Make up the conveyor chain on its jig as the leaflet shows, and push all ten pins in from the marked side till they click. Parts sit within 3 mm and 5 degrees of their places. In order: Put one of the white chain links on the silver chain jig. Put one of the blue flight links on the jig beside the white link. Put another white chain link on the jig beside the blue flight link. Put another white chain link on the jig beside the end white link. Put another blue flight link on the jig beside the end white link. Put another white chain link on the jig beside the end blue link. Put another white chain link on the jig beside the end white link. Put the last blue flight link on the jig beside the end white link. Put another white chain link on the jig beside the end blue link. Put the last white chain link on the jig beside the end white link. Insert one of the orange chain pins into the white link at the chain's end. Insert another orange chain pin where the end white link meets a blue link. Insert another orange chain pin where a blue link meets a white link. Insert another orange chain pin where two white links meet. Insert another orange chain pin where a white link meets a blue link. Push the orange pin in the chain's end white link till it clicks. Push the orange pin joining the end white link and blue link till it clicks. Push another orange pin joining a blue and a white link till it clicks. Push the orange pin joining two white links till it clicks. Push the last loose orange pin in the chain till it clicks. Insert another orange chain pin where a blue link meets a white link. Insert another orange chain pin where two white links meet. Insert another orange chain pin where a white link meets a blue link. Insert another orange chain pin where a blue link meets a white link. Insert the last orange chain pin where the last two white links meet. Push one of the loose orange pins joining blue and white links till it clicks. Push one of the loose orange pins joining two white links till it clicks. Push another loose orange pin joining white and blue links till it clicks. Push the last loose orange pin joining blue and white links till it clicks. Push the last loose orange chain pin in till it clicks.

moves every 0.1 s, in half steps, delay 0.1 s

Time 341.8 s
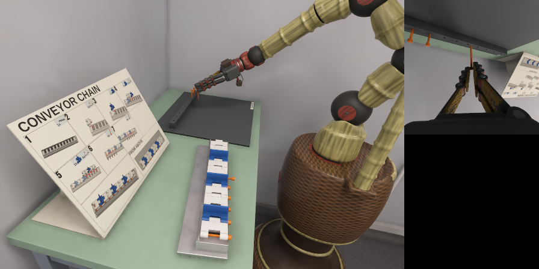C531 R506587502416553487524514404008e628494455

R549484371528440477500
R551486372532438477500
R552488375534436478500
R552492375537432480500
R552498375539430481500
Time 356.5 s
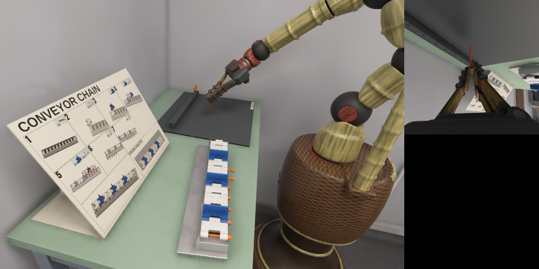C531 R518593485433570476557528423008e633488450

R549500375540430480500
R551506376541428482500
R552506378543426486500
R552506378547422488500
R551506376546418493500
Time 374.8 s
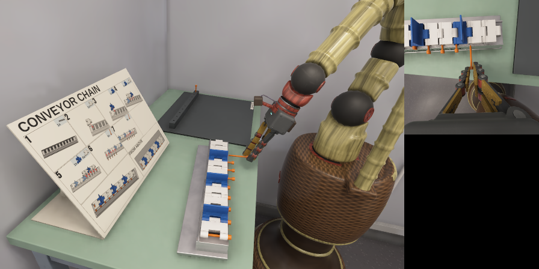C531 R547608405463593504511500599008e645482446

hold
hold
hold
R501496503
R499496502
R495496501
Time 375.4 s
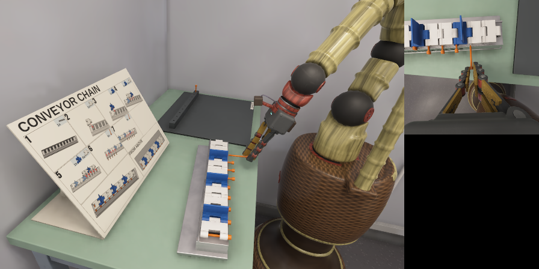C531 R547608405462593504511500599008e645482446

R492496502
R492498502
R492498502
R492498502
R492496502
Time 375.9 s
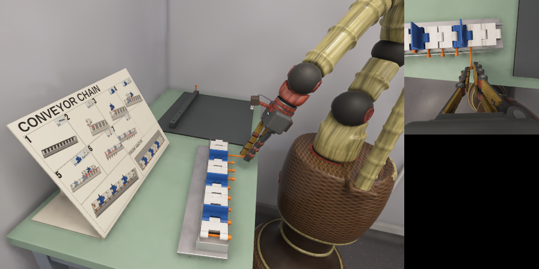C531 R545608405462593504511500599008e643482445

R492496502
R491496504
R491498504
R489496503
R490496501
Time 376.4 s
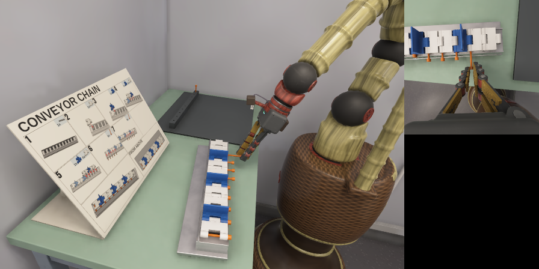C531 R542608405463593504511500599008e641482444

R490496501
R492496502
R492496502
R492496502
R492496502
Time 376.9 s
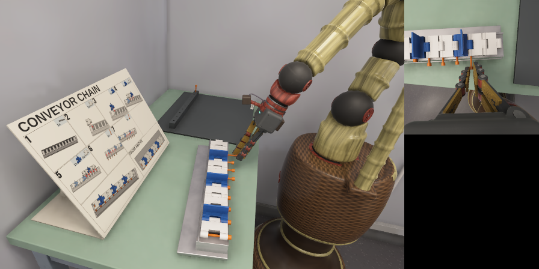C531 R539608405462593504511500599008e639482443

R492496502
R493496503
R493498503
R495498501500500500514
R497498501
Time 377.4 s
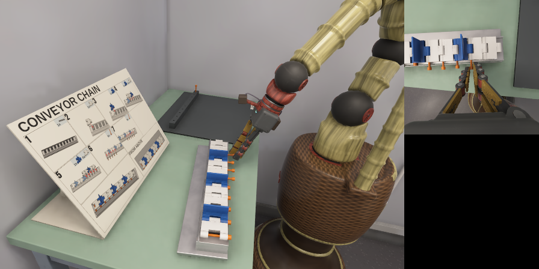C531 R536608406462593504511500599008e637482442

hold
hold
hold
hold
hold
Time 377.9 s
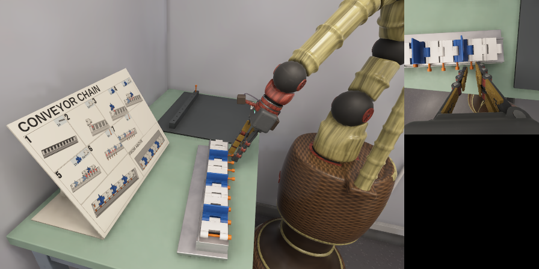C531 R536608406463593504511500599022e636482442

hold
R506488501
R509480501
R515466502
R516460508498504499500
R511458521492514498500
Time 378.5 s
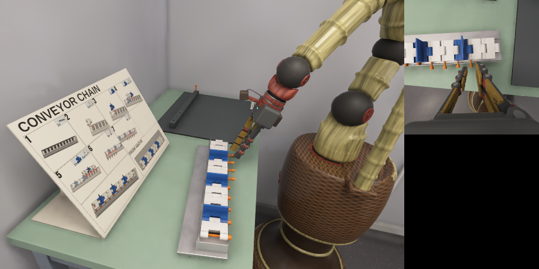C531 R538604406462593504511500599022e639481443

R503468537487526495500
R495478560480542490500
R488488582474556489500
R482490604465570488500
R480490619461580488500
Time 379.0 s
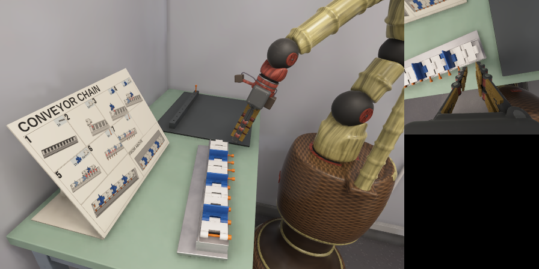C531 R536598420470595499544515589022e644479445

R479488625455586489500
R478488627455590494500
R477488628454588498500
R477490631455586501500
R476490630453584504500
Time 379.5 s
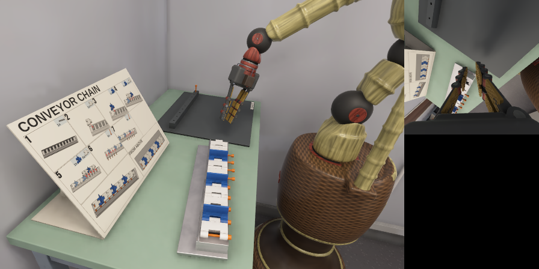C531 R529595455467592479592536514022e639479445

R477494628454582507500
R477496628455578513500
R477496628459576515500
R478498629459574518500
R477498631461570519500
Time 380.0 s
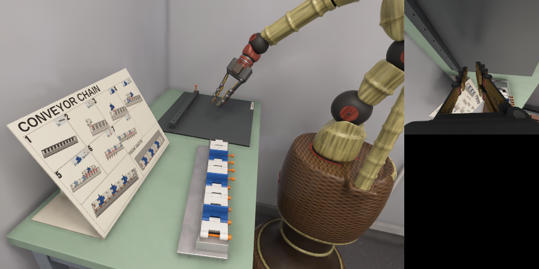C531 R523594485444579474575535444022e632481450

R477500631463566522500
R476500633467564524500
R477502631468562525500
R477502628473560526500
R478506622476556525500
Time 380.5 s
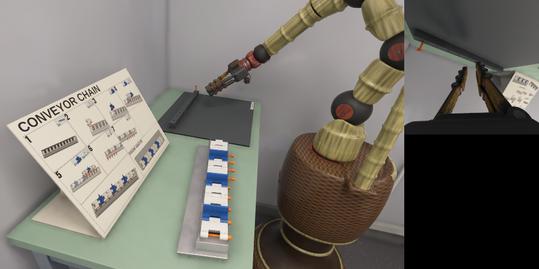C531 R517595520419558490525519405022e625488463

R478506615481550524500
R480506600485544521500
R483504583489536519500
R487504564491530515500
R488504551493524512500
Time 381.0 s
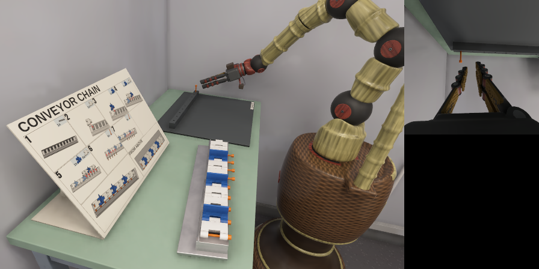C531 R512597547411542515485504401022e620497473

R484510535496516507500
R482516522499510506500
R483516509
R488512500
hold
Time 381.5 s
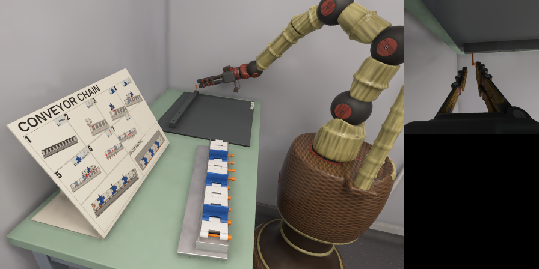C531 R509600556410538524475500403022e616503477

hold
hold
hold
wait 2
R500498496
R500498493
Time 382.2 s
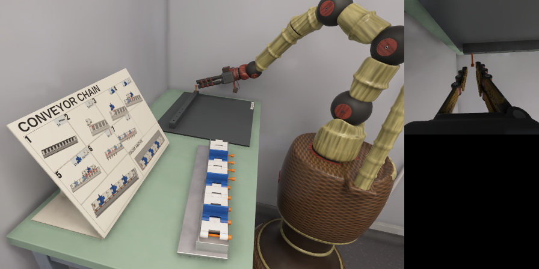C531 R508601555410538524475500403022e616503478

hold
hold
hold
R498498499
R493498500
R486502501
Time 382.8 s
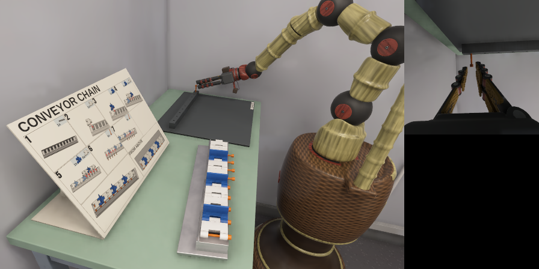C531 R508601555410538524475500403022e616503477

R483504501500500500478
R485504502
R490500501
hold
R501496498
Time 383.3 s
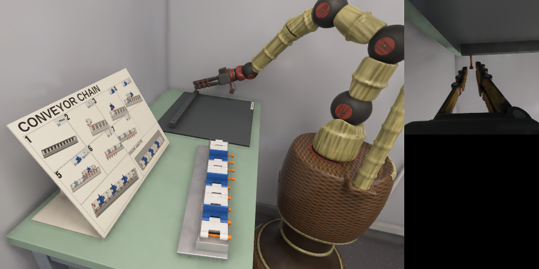C531 R503603556410538523475500403021e613505479

hold
hold
hold
hold
hold
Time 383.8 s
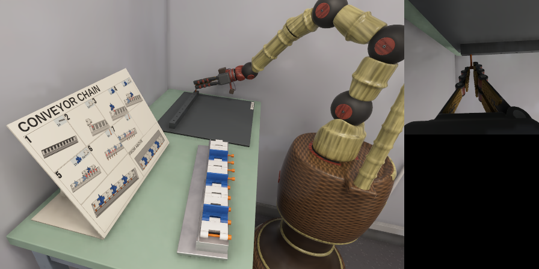C531 R503602556410538523475500403009e613505479

R501488498
R501478498
R499462497
R500454496
R503454490501498498500
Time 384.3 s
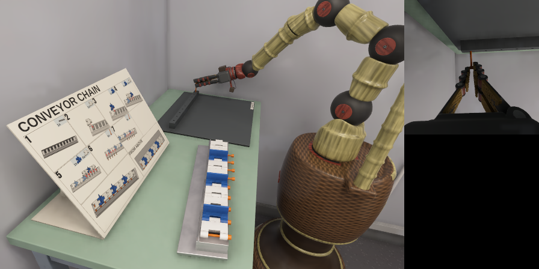C531 R503599556410538524475500403008e614503478

R506462483502494497500
R513476466505488491500
R520492447508482486500
R527496423513472482500
R533496403517462480500
